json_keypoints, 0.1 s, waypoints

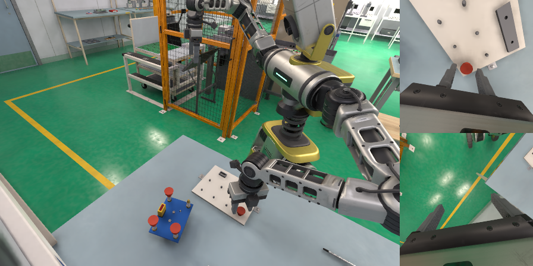R 377 -317 360, 0 0 -100, 0 100 0, 110. L 315 287 46, 0 0 -100, -100 1 0, 45. Base. Camera 565 616 647, -20 -76 -61, -98 21 6
{"right": {"points": [376.7, -317.2, 479.9, 376.8, -382.2, 359.9, 376.9, -252.2, 359.9]}, "left": {"points": [315.6, 287.1, 165.7, 282.5, 287.2, 45.8, 347.8, 286.7, 45.6]}, "base": [0.0, 0.0, 0.000]}

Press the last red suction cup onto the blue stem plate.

{"right": {"points": [376.7, -317.6, 478.8, 376.7, -382.7, 358.8, 376.8, -252.7, 358.7]}, "left": {"points": [315.5, 287.0, 154.9, 281.9, 286.9, 35.1, 348.2, 286.6, 34.8]}, "base": [0.3, -0.2, -0.001]}
